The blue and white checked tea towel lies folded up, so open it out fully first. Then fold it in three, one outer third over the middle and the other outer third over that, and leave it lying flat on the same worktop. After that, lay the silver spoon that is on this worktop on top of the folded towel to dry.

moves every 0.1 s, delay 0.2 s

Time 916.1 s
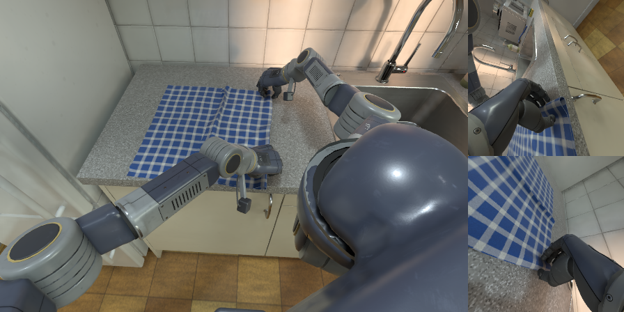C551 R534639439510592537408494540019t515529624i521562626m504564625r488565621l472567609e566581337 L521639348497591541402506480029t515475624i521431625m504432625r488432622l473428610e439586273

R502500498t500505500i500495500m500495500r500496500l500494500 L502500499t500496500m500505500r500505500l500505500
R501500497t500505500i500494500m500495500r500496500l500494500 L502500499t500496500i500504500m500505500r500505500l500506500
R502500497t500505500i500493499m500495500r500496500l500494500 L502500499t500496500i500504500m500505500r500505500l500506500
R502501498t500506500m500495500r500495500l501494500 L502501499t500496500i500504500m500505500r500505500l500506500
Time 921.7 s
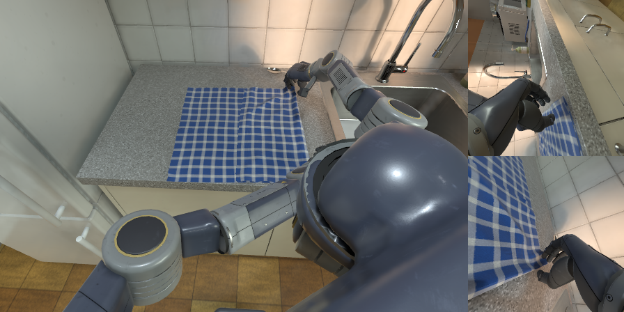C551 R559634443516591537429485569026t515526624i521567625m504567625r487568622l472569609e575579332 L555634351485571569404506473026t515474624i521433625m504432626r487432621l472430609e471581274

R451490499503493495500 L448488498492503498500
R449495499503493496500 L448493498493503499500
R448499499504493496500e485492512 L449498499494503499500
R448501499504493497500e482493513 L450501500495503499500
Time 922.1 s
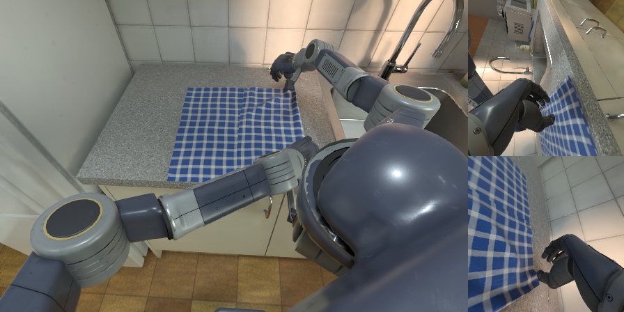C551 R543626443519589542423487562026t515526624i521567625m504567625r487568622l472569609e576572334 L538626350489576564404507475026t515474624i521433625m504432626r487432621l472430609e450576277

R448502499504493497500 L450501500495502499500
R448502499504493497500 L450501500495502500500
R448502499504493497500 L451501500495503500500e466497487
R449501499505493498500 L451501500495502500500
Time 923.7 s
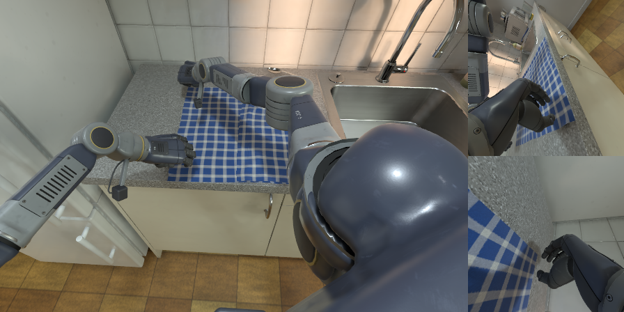C551 R462633446510575565404489527026t515526624i521567625m504567625r487568622l472569609e527578347 L461633351502591542401508488026t515474624i521433625m504432626r487432621l472430609e407584258

hold
hold
hold
hold
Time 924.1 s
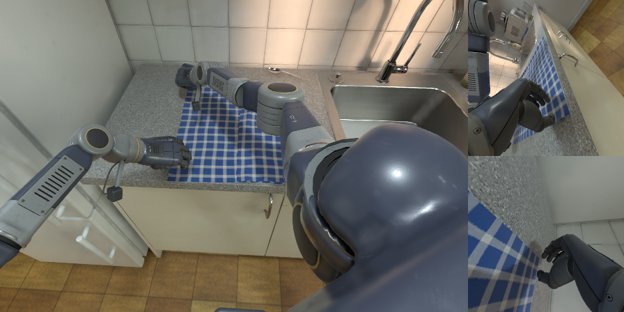C551 R460635446509575566404489526026t515526624i521567625m504567625r487568622l472569609e524580346 L459634351503591541401508488026t515474624i521433625m504432626r487432621l472430609e407585258

R500500498 L500501500
hold
L500500499
hold
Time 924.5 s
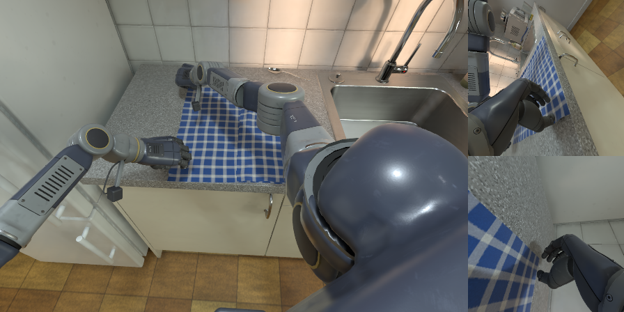C551 R460635446509575566404489526026t515526624i521567625m504567625r487568622l472569609e524580346 L459634351503591541401508488026t515474624i521433625m504432626r487432621l472430609e407585258

hold
R500505499 L501506499
R501510499 L501512499
R501513498 L501514498
R501511498 L501512498
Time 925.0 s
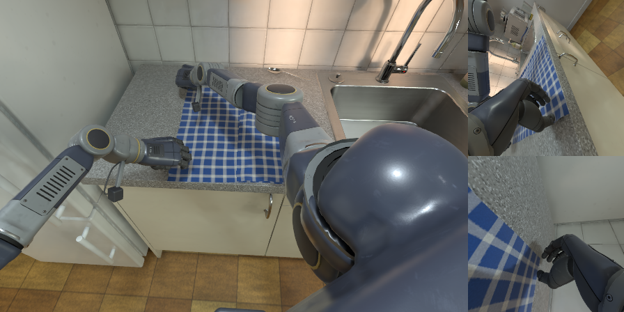C551 R460636446509575565404489526026t515526624i521567625m504567625r487568622l472569609e524580346 L459636351503591541401508488026t515474624i521433625m504432626r487432621l472430609e407585258

R501506498 L501508499
hold
Rt501500501
Rt501502500r500495500l500495500
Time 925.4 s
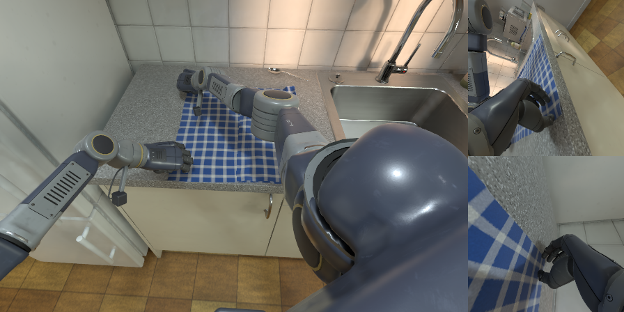C551 R461640446509575566404489526025t514527624i521567625m504567625r487568622l472569609e522583345 L459639352502591542401508488026t514473624i521433625m504432626r487432621l472430609e409588258

Rt502508499i500497500m500498500 Lt501497501i500503501m500505500r500504500l501504500
Rt503519495i500490498m500495499 Li500504501r500505500l501505500
Rt504529488i499484495m500492497r500498500l500498500 Lt501496500i500505500m500506500r500505500l500505500
Rt504528487i499483494m500491497r500497500l500498500 Lt501494500i500508500m500506500r500505500l500505500
R501502499t502518492i500488496m500493498r500497500l500497500 Lt501494500m500506500r500505500l500504500
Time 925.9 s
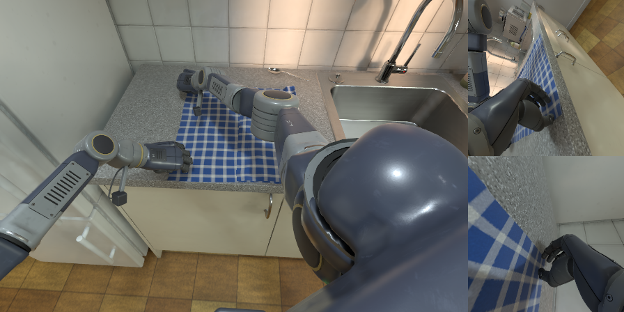C551 R460640446509575566404489526016t515534623i521565625m504565625r487563622l472565609e522583345 L459639352502591542401508488022t514472625i521434626m504436626r487435622l473433609e409587258

Rt502511495r500497500l500497500 Lt501495500i500508500m500506500r500505500l500505500
Rt502511495i500488496m500497500r500497500l500497500 Lt501495500i500509499m500506500r500505500l500505500
Rt499487507i500501502m500501503r500494500l500495500 Lt501494500i500510499m500506500r500505500l500505500
Rm500501503l500495500 Li500511498m500506500r500505500l500505500
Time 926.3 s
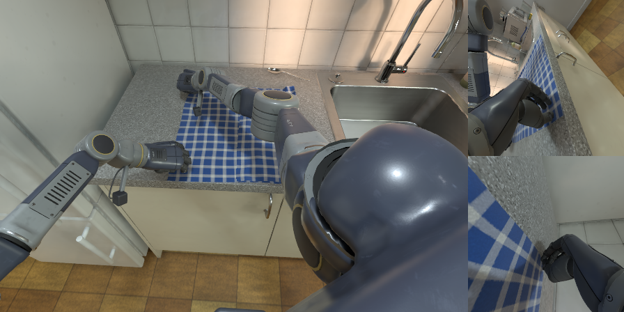C551 R460640446509575566404489526000t516552617i521558623m504556622r487560622l472562609e522583345 L460639352503591542401509488011t514466625i521439627m504443626r487441622l472439609e408588258

Rt499490506i500500502m500500502r500494500l500495500 Lt500495499i501512497m500506499r500505500l500505500
Rt500498503i500499501m500497501r500494500l500495500 Lt500494500m500506499r500505500l500505500
R501503500t500502501i500498501m500496500r500494500l500495500 Lt500494500i500506498r500505500l500505500
Rt500504500i500497500m500495500r500495500l501495500 Lm500502500r500505500l500505500
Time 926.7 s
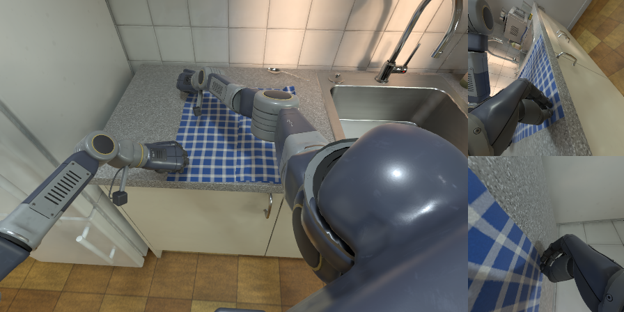C551 R460640446509575566404488526001t515540623i521557624m504557625r487554622l472556609e522583345 L460639352503591542401509488000t515461625i521447626m504450626r487447622l472445609e409588258

Rt500506500i500496501m500495500l501496500 Lt500494499i499503499m500501500
R500501500500500500500i500495500m500495500 L500501500500500500500t501485494i499510496m500504498
Ri500494500m500495500l500498500 Lt503473487i498517493m501508496
Rt501509497i500493498m500496499 Lt505465479i497523489m501511493
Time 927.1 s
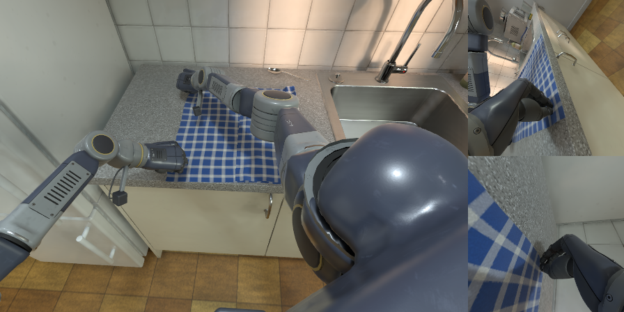C551 R460639447509575566404488526000t515542625i521554626m504552625r487548622l472551609e521583345 L460639352503591542401509488000t515459626i521448626m504452626r487453622l472451609e409588258

Rt502523491i499486495m501493497 Lt505466481
Rt504536483i498480491m501490495 Lt505468482
Rt505539480i498477489m501489494
Lm499510494
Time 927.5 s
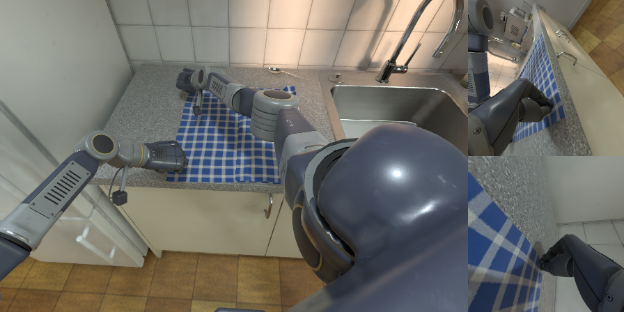C551 R460639447509575566404488526000t515544625i521552626m504549626r487547622l472549609e521583345 L460639352503591542401509488000t515454623i522449626m506453626r487453622l472452609e409588258

R502503497 L500502498
R503503496 L500504497500500501500t505469482
R503504496 Li497521490
R504504497 L501504498t506470483
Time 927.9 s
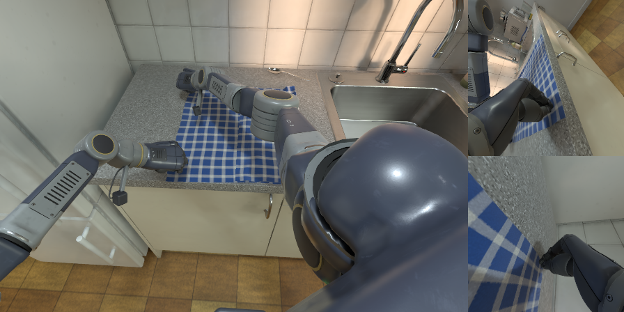C551 R460639447509575566404488526000t514548624i521552626m504548626r487547622l472549609e522583345 L460639352503591542401509488000t514453623i522449626m504453625r487453622l472452609e409588258

L502504498
R504504498 L503504499
R504503497 L503504499
R505503497499500499500 L504504499
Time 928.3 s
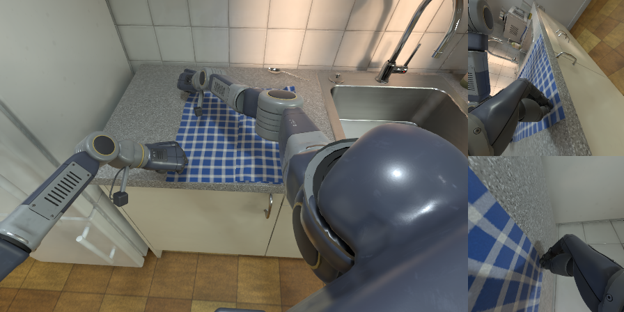C551 R461639446509574566404488526000t514548624i521553626m504548626r487547622l472549609e524583345 L460639352503591542401508488000t513453623i521450626m503453625r487453622l472452609e409588258

R504503498 L504504499
R504504498 L504504499
R504504498 L504504499
R505504498 L505504500
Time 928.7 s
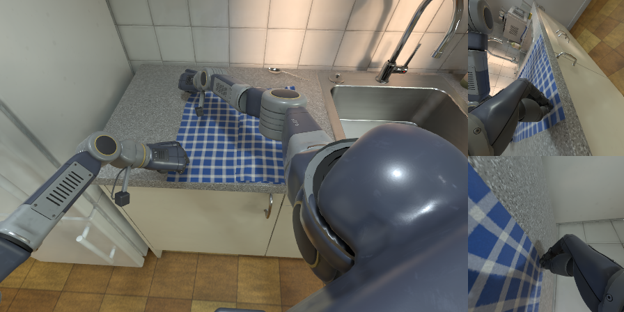C551 R462639446509575566404488526000t514548624i521553626m504548626r487547622l472549609e526583346 L461639352503591542401508488000t513453623i521451625m503453625r487453622l472452609e409588258

hold
L503504499
R503501499 L503501499
R504496499 L504497499
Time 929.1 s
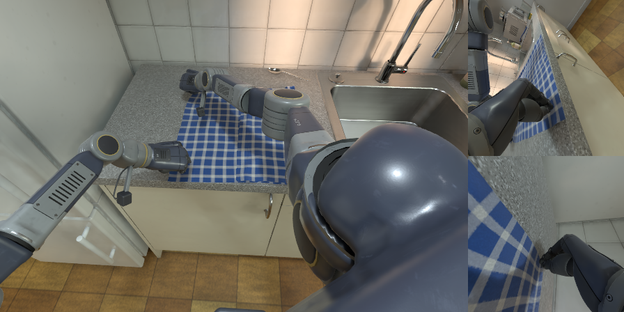C551 R463639445509575566404488526000t514548624i521553626m504548626r487547622l472549609e528583346 L462639352503591542401508488000t513453623i521451625m503453625r487453622l472452609e409588259

R507490499 L507490499
R511483498 L512484499
R515481497 L516482498500500500500
R519483497 L519483497e501488506
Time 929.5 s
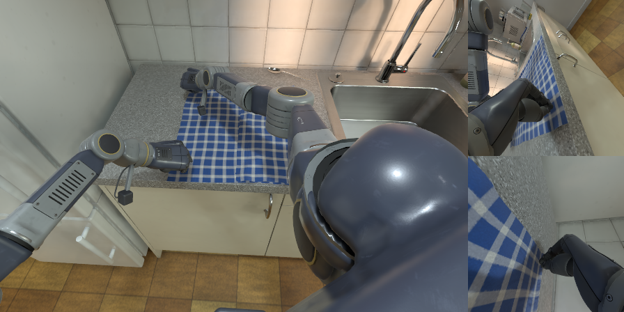C551 R465638445509575565404489526000t514548624i521552626m504548626r487547622l472549609e530581346 L464637351502591541401508488000t513453623i521451625m503453625r487453622l472452609e409587258

R516488498t501497500i500498499m500502499r500504500l500503500 L515489498t502504501i500499500m501496500r500496500l501496500
R508495498t500494500i501499500m499503500l500504500 L507495499t501505501i501498500
R501499498 Lt501505501i501500500l500496500
Rt500501498i500497499m499500500 Lt500498499i500504499m500499500
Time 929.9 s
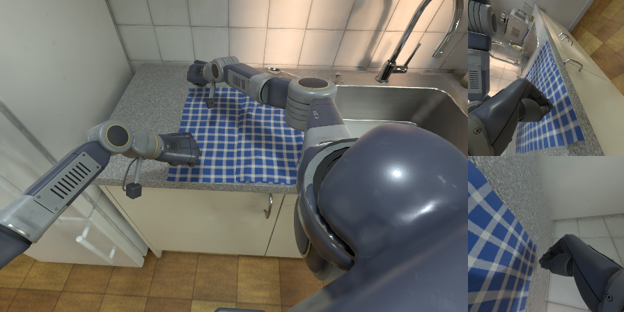C551 R472630445509575566404489526000t514547624i521553626m504549626r487548622l472549609e540577347 L470630351502591541401508488000t513453623i521449626m503453625r487453622l472451609e409583261

Rt500502499 Lt500498499
Ri499498499 Li499503499
Rt501504498i500497499 Lt500499499
R501499499t501504498i500497499 L501501498
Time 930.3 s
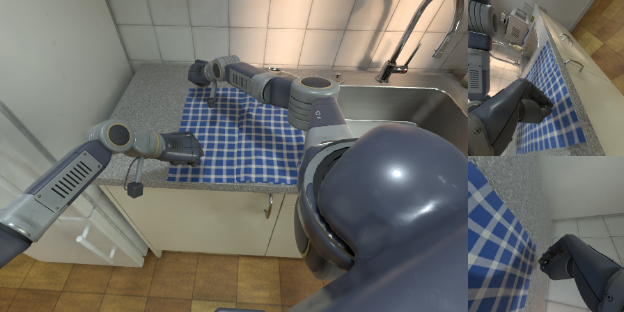C551 R472630444509575565404489526000t514543624i522552626m503551626r487551622l472553609e540577347 L471630351503591541401508488000t514456623i523448626m503450625r487449622l472447609e410582261

Rm501499499
Lt500497499m500501500
Rm501498499
hold
Lt501497499
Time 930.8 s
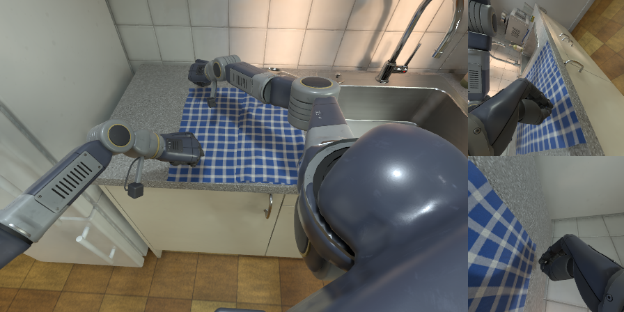C551 R472630444509575565404489526000t514543623i522551626m504550625r487551622l472553609e541577347 L471630351503591541401508488000t513457623i522450626m503450625r487449622l472447609e410583261

hold
Lt500498499
Li501500500
hold
Lm501501500
R500500499499501501500t500504499l500501500 L500500499500499500500i500499500r500499500
R499499499497506505500t500496501i500504501m499506501r500506500l499507501 L498500499498494499500t500505500i501494501m500494500r500493501l499494501
R498498498494511508500t500483501i501516501m499516501r500514501l499515501e496489503 L496500500497489499500t500518501i501482502m500484501r500487501l499485501
R497498497492513510500t500475501i500523500m500525500r500525501l500523500 L495499500496487499500t500526500i501474501m499475500r500476501l500478500
R497499497492513511500t500477500i499520500r500519500l500516500 L494499500496486498500t500522500i501477500m500481500r500481500l501480499
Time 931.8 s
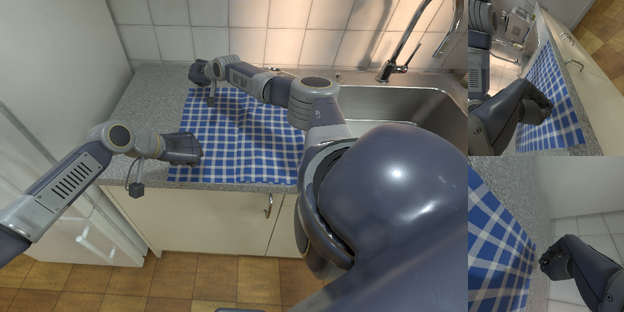C551 R472630445509576564405488528000t514543623i522551626m504550625r487551622l472553609e540577347 L471630351502591541401508486000t514458623i523450626m504450625r487449622l472447609e409582261

R498499498492513511500t501487500i498513499m501513499r500511499l501510499 L495500500496486498500t500512500i499484499m500488499r501489499l501488499
R498498498492514510500r500505499l501506499 L495500501496486498500t501504500i498495499r500495499
R498499497492514510500m500502500r500503499 L495500500496486499500r500498499e496488501
R498499497492513511500e494493502 L494500500496486499500e496487502
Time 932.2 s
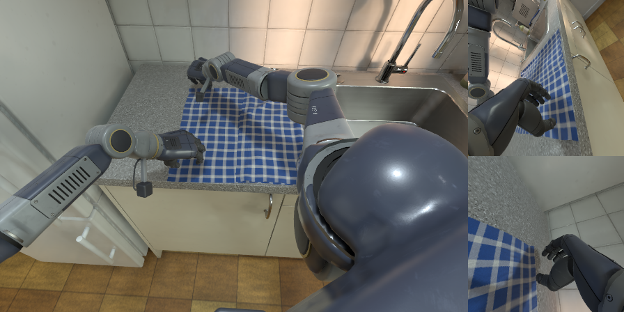C551 R471630444508585552416477550042t514518624i522575626m504575625r487575622l472575610e539573348 L468630351496594534407509464043t513483623i524424627m504426625r487425622l472423609e407580260

R499498498491513511500 L495500500496486498500e498489502
R499498498491514510500 L495500501496486498500t501499501i499501499
R498500498492514510500 L495500500495486498500
R498500498492513510500 L495500500495486498500
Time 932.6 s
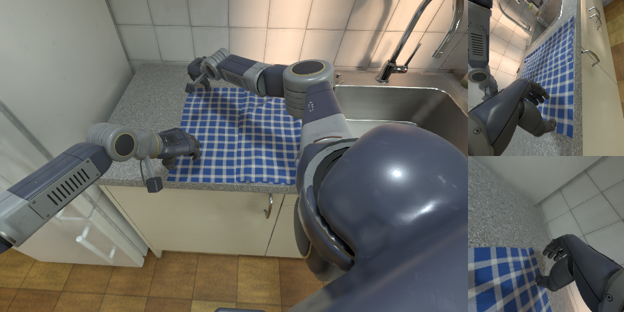C551 R470629443503592539433473569045t515516624i521577626m504577625r487578621l472579609e537570348 L466630352492596527417508444045t514484624i522423626m504424625r487423622l472422609e406575260

R498499498492513510500 L495501500496486499500
R499499498492514510500 L495500501496486499500
R499500498492514510500 L495501500496486498500
R498501498492513511500 L495502500496486498500e503491504
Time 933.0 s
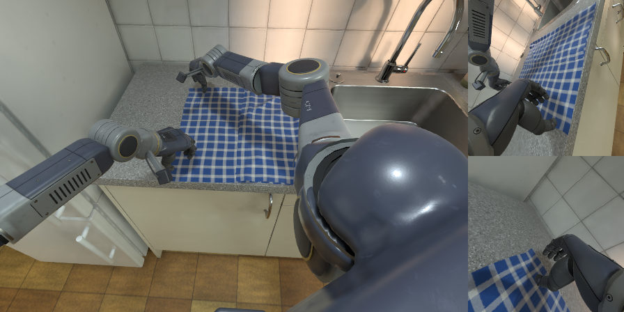C551 R469629442496596527452474584045t515516624i521577626m504577625r487578621l472579609e534569349 L463630352489598518431506428044t515483624i521424625m504424625r487423622l472422609e406571262

R496502498493513511500 L495503501496486497500
R494503498494514510500 L494504501497485496500
R491506499495515510500 L494506500498484495500
R489509500496515511500 L493507501498484495500
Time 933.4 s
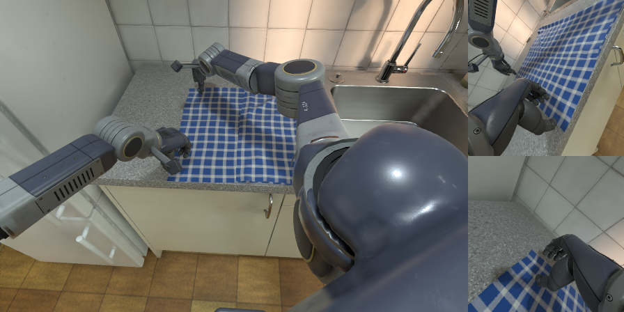C551 R468630441484597517475479595045t515516624i521577626m504577625r487578621l472579609e532570349 L461631353490599509448503414044t515483624i521424625m504424625r487423622l472422609e407568263

R489510500496514511500 L494508501498484495500
R490509500496514510500 L495509501498484495500e502501501
R493510500497511508500 L496510500499488496500e501501500
R495512499498507505500 L497511500499492497500
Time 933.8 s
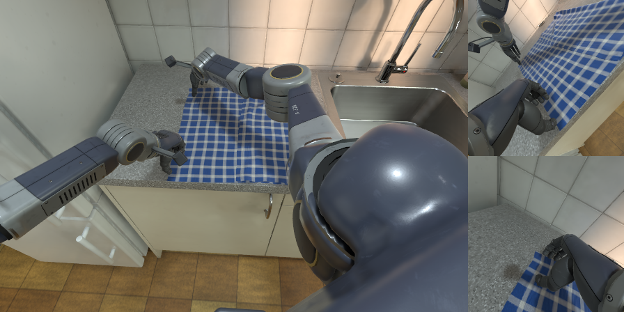C551 R463633442472595515500484599045t515516624i521577626m504577625r487578621l472579609e526572348 L458634353496600504471502404044t515483624i521424625m504424625r487423622l472422609e408569263

R498512499 L499513499
R499511499 L500513499
R500507498 L500508499
R500504498
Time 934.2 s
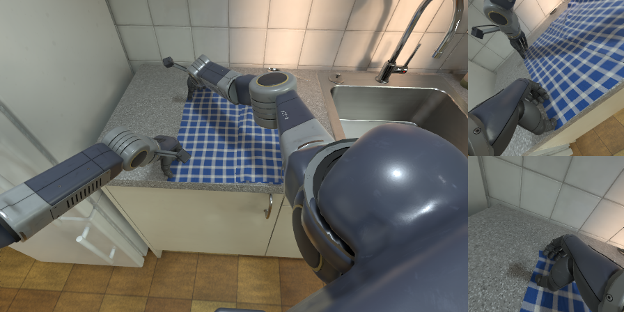C551 R460637442466593515512488599045t515516624i521577626m504577625r487578621l473579609e521575347 L457638354500600502484502401044t515483624i521424625m504424625r487423622l472422609e409571264

L500504499
Rt499498500
Rt499504500i500494500m500496500r500496500l500495500 Lt500496500i500504500m500504500r500504500l500504500
R500503498500500500500t499505500m500495500r500495500 L500504500t500495500r500505500l500505500
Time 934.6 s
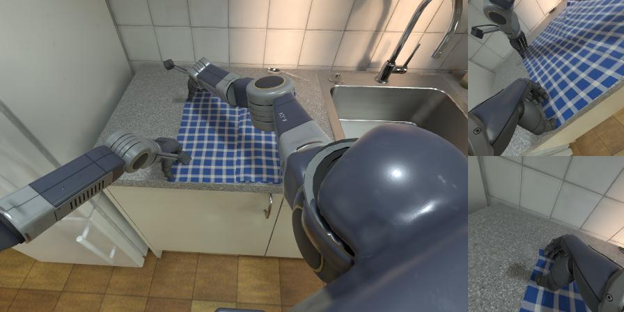C551 R460639443466593515512488599044t516518624i521577626m504577625r487578621l472580609e519576347 L457640354500600502484502401044t515483624i521424625m504424625r487423622l472422609e409572264

Ri500494499m500495500r500495500l500495500 Li500504500m500505500r500505500l500505500
R500504499t499504500i500493499m500495500r500495500l500495500 Lt500495500i500504500m500505500r500505500l500505500
R500504498501500500500t499503500i500494500m500495500r500495500l500495500 L500505501t501495500i500504500r500505500l500505500
R500504497t499504500m500495500r500495500l500495500 Lt501495500i500504500m500505500r500505500l501505500
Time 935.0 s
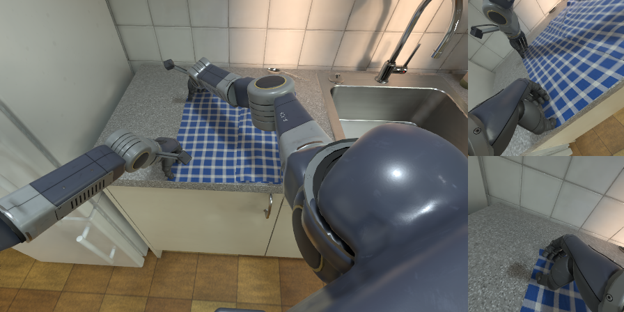C551 R460639442466593515512489599036t516521624i521571626m504573625r487575621l472575609e520576347 L457640354500600501484501401039t514481624i521428625m504428625r487428622l472426609e409572264

R500504497501500499500t499504500i500496500m500495500r500495500l500495500 L499505501t501499500i500504500m500505500r500505500l501505500
R500504497502500499500t499504500i500495500m500495500r500495500l500495500 L499505501i500504500m500505500r500505500l500505500
Rt499504500i500495500m500495500r500495500l500495500 L500505501i500504500m500505500r500505500l500505500
R501504498501500500500t499504500i500495500m500495500r500495500l500495500 Li500504500m500505500r500505500l500505500
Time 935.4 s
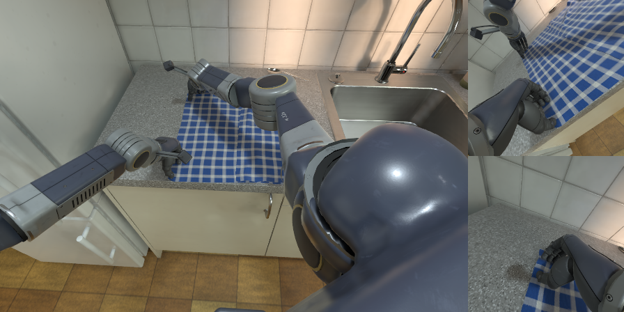C551 R460639442466592516513487598028t516524624i521566626m504568625r487571622l472569609e521576347 L457640355500600501484501401034t514481625i521432625m504432625r487433622l472431609e409572265

R501504498502500500500t499504500i500494500m500495500r500495500l500495500 L500505500i500504500m500505500r500505500l500505500
R500504497502500500500t499505500i500494500m500495500r500495500l500495500 L500505500i500504500m500505500r500505500l500505500
R500504497502500499500t499505500i500494500m500495500r500495500l500495500e502496501 L500505501i500504500m500505500r500505500l500505500
R500504498502500499500t499505500i500494500m500495500r500495500l500495500 Li500505500m500505500r500505500l500505500
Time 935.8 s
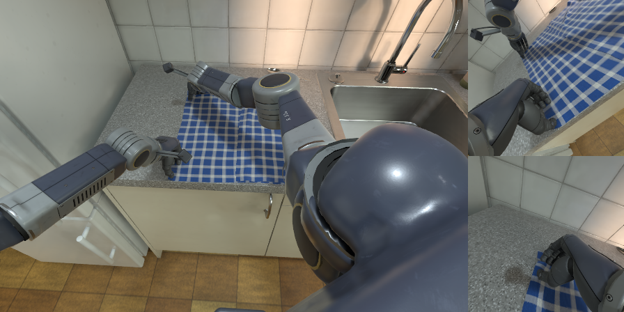C551 R460639441466592519513484598017t516528625i521559626m504561625r488566622l472562609e523576348 L457640355500600501484501401029t515483625i521437625m504439625r487440622l472438609e410572265

R501504498502500500500t499506500i500494500m500495500r500494500l500495500 Li500505500m500505500r500505500l500505500
R501504498t499506500i500494499m500494500r500494500l501495500 Li500505500m500506500r500505500l500505500
Rt500506500i500494499m500494500r500494500l501495500 L500505499i500505500m500506500r500505500l500506500
Rt500507500m500494500r500493499l500495500 Li500505500m501506500r500505500
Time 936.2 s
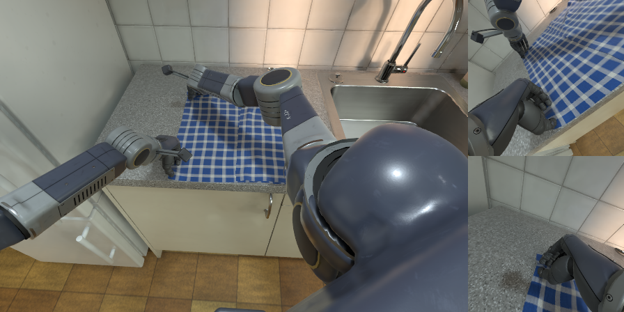C551 R460639441467591523512480597006t515533625i521552626m504555626r488561622l472556609e524574348 L457639356500600502484502401024t515482625i521442625m504445625r487446622l472445609e410572265

Rt500508499i500497499m500495499r500493499l500496500 L500504499i500505500m500505500r500504500
R501501497t500506499i499500500m500498499r500492499 L501500498i500505500
R504495497t501519493i499492497m500494497r500492500 L504495498t500494500i500504499m500501500
R508488498t503531486i498485493m501491495 L508488498t501480497i499508497m501504498e501489503
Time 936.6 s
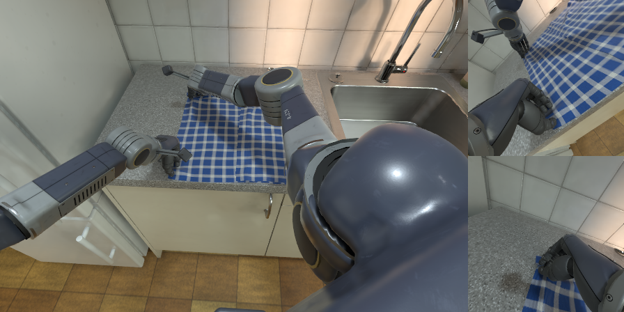C551 R460638441467591523512480597000t515536626i522550625m504551627r488555622l472550609e524573348 L457639356500600502484502401017t515482625i521448626m504451626r487452622l472450609e410572265

R512482498t504534484i498482492m501491495 L512483498t502467491i499513494m501508496e502488503
R515482497t503525489i498486494m501493496 L515482497t504461485i498516492m501510495e504491504
R515484498t502518493i499490496m500495498 L515484498t500497501i502496501m500498501e504491503
R509491498t502518493i500489496 L508492499t501498502
